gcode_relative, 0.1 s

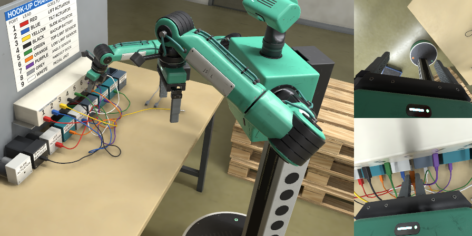R 652 -507 984, 29 -21 -94, -59 -81 0, 11. L 505 318 1404, 0 0 -100, 0 -100 0, 110. Base. Camera 753 1182 1968, -25 -79 -56, -96 25 8

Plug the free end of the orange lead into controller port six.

T1 G91 G1 X2.6 Y-3.1 Z-1.1 A0.0 B0.0 C0.0 S0.0
